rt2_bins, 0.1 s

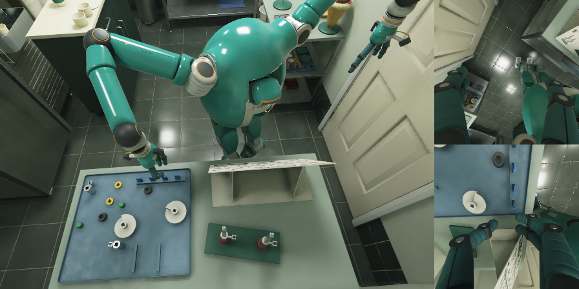R 164 -512 183, 8 15 -99, -87 49 0, 29, tips 0 -23 146, 12 22 147, -12 22 146. L 300 321 360, 0 0 -100, 0 -100 0, 126, tips 0 75 145, 12 -74 147, -12 -74 147. Base. Camera 584 -516 939, -44 26 -86, 55 83 -3

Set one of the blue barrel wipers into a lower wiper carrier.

0 127 133 117 128 128 128 206 128 131 127 128 126 128 128 126 128 128 128 128 128 128 128 0 128 128 128 128 128 128 128 128 128 128 128 128
